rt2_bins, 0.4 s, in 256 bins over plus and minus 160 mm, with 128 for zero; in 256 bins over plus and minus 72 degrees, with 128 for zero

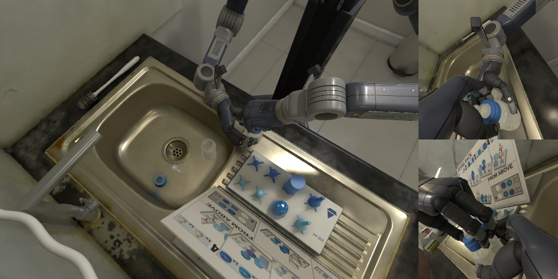R 442 81 211, -36 90 -26, 93 37 0, 46, tips 16 17 124, 21 78 125, 4 78 126, -12 80 122, -27 75 109. L 444 79 250, 0 1 -100, -32 95 1, 37, tips 14 -22 124, 24 -72 125, 6 -74 126, -10 -43 56, -22 -41 51. Base. Camera 748 197 835, -28 -30 -91, -66 75 -4

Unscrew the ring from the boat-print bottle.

0 128 128 128 128 128 128 171 128 128 128 128 128 128 128 128 128 128 128 128 128 128 128 128 128 128 128 128 185 196 128 128 128 128 128 128 128 128 128 128 128 128 128 128 128 128 128 128
